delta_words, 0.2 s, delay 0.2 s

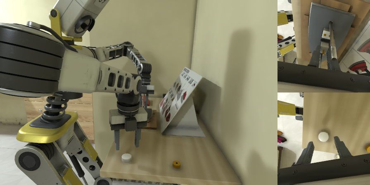R -32 302 499, -3 99 10, 96 0 28, 55. L 30 300 867, -3 97 -24, 100 1 -10, 19. Base. Camera 363, 0 24 97, 100 -2 0

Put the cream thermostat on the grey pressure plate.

R right 0 L down 3 tipaway 0 close 18 B500500500
